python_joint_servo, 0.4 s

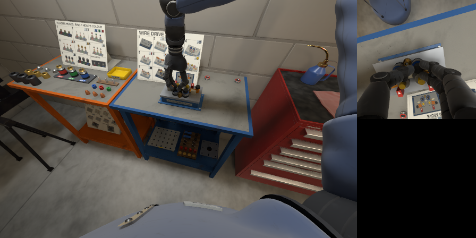R joints 120 23 -113 109 -71 22 122, 704 -38 110, 0 0 -100, 60 80 0, 11, tips 0 -16 175, 15 16 177, -15 17 177. Torso joints 606. Base. Camera 132 -10 536, 63 -4 -77, -7 -100 0
arm.servo_j([2.089, 0.400, -1.979, 1.908, -1.234, 0.380, 2.122])
arm.gripper.move(0.011)
arm.move_thumb(0.000, -0.016, 0.175)
arm.move_index(0.015, 0.016, 0.177)
arm.move_middle(-0.015, 0.017, 0.177)
torso.move(0.606)
base.move(0.000, 0.000, 0.000)

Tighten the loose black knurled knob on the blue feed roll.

arm.servo_j([2.068, 0.405, -1.956, 1.904, -1.258, 0.369, 2.331])
arm.gripper.move(0.000)
arm.move_thumb(0.000, 0.005, 0.165)
arm.move_index(0.015, -0.001, 0.170)
arm.move_middle(-0.015, -0.001, 0.170)
